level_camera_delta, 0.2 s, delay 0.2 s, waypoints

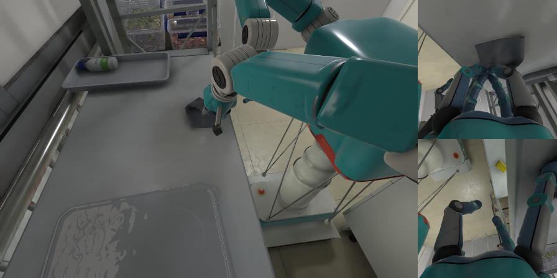R 99 404 527, -8 98 19, -59 -20 78, 31, tips 0 -22 123, 95 0 110, 0 22 123, -96 0 108. L 7 369 422, -17 86 49, -79 18 -58, 8, tips 0 11 123, 10 0 123, 0 -10 123, -11 0 123. Camera 1328, -1 77 64, 100 2 0

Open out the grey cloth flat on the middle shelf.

R500506500500500500501t500500500i502500497m500500500r501500501 L500500500500500500501t500500500i501500500m500500500r500500500
